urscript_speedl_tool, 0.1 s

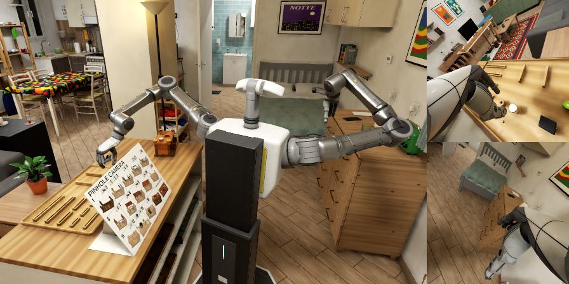R 609 481 1350, 0 100 0, 49 0 87, 104, tips 9 -10 133, 25 112 135, 7 113 135, -11 113 131. L -529 671 1165, 0 100 0, 78 -1 63, 21, tips 14 -25 134, 17 -77 135, 7 -47 80, -11 -44 71. Base. Camera 808, 0 42 91, 100 0 0

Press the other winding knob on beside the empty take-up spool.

speedl(in_tool([0.000, 0.000, 0.000, 0.00, 0.00, 0.00]), a=5) # right
rq_move(0) # right
set_thumb([0.000, 0.000, 0.000]) # right
set_index([0.000, 0.000, 0.000]) # right
set_middle([0.000, 0.000, 0.000]) # right
set_ring([0.000, 0.000, 0.000]) # right
speedl(in_tool([0.002, 0.000, 0.144, 0.00, 0.00, 0.00]), a=5) # left
rq_move(205) # left
set_thumb([0.000, 0.000, 0.000]) # left
set_index([0.000, 0.000, 0.000]) # left
set_middle([0.000, 0.000, 0.000]) # left
set_ring([0.000, 0.000, 0.000]) # left
set_base([0.000, 0.000, 0.00])
